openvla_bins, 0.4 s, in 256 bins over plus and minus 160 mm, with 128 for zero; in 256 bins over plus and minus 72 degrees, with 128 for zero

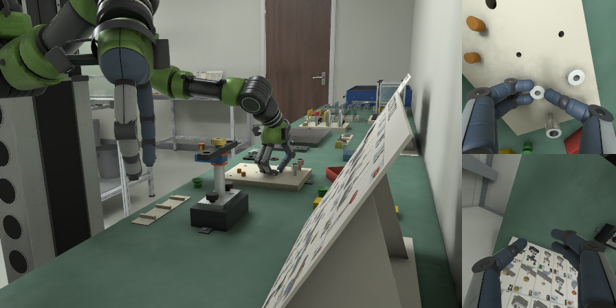R -110 6 435, 3 97 23, -12 -22 97, 38, tips 0 -28 145, 12 27 147, -12 27 147. L 127 55 1051, 3 97 23, 80 -16 58, 14, tips 0 16 129, 12 -15 131, -12 -15 131. Base. Camera 313, -3 -97 -23

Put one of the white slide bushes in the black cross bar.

128 128 128 128 128 128 77 128 128 128 128 128 128 128 128 128 128 117 126 128 128 128 0 128 128 128 128 128 128 128 128 128 128 128 128
